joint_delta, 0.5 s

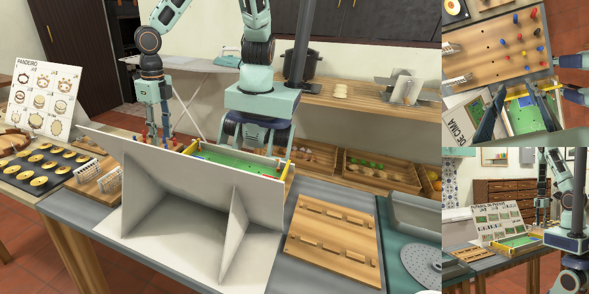R joints -3 29 -35 116 24 42 44, 414 -184 936, -1 0 -100, -100 1 1, 50. Torso joints 380. Base. Camera 960 274 1296, -79 -36 -50, -42 91 1

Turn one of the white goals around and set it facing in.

R593623525279525599480526 B500500500
